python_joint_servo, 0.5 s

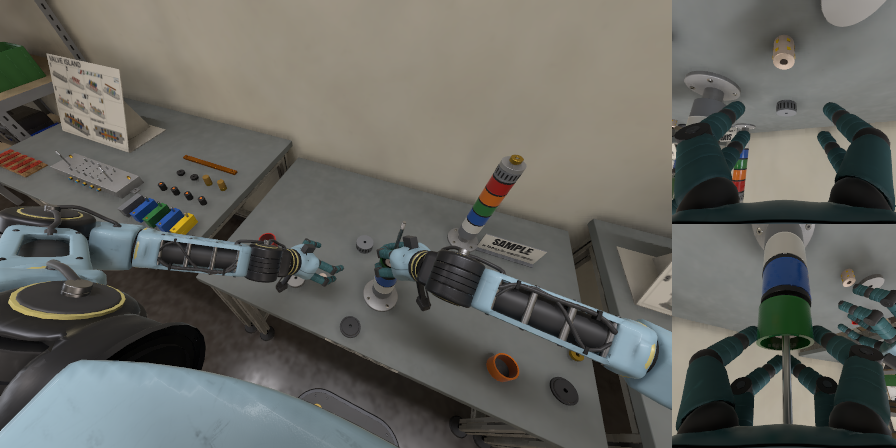R joints 65 32 -91 115 32 -57 -36, 462 43 204, 50 45 -74, -66 75 1, 50, tips 19 -32 130, 19 34 131, -19 5 130, -19 -5 130. L joints 37 72 -82 123 9 -35 -27, 434 206 105, 61 -29 -73, 43 90 0, 81, tips 18 48 131, 19 -48 131, -19 -48 131, -19 48 131. Torso joints 753. Base. Camera 123 32 708, 57 26 -78, 41 -91 0
right.servo_j([1.143, 0.555, -1.589, 2.014, 0.561, -0.996, -0.628])
right.gripper.move(0.050)
right.move_thumb(0.019, -0.032, 0.130)
right.move_index(0.019, 0.034, 0.131)
right.move_middle(-0.019, 0.005, 0.130)
right.move_ring(-0.019, -0.005, 0.130)
left.servo_j([0.639, 1.251, -1.429, 2.143, 0.149, -0.603, -0.477])
left.gripper.move(0.081)
left.move_thumb(0.018, 0.048, 0.131)
left.move_index(0.019, -0.048, 0.131)
left.move_middle(-0.019, -0.048, 0.131)
left.move_ring(-0.019, 0.048, 0.131)
torso.move(0.753)
base.move(0.000, 0.000, 0.000)

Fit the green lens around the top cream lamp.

right.servo_j([1.134, 0.553, -1.594, 2.004, 0.551, -0.987, -0.627])
right.gripper.move(0.035)
right.move_thumb(0.019, -0.019, 0.128)
right.move_index(0.019, 0.013, 0.126)
right.move_middle(-0.019, -0.012, 0.121)
right.move_ring(-0.019, 0.012, 0.121)
left.gripper.move(0.080)
left.move_index(0.019, -0.048, 0.130)
left.move_middle(-0.019, -0.047, 0.131)
left.move_ring(-0.019, 0.047, 0.131)
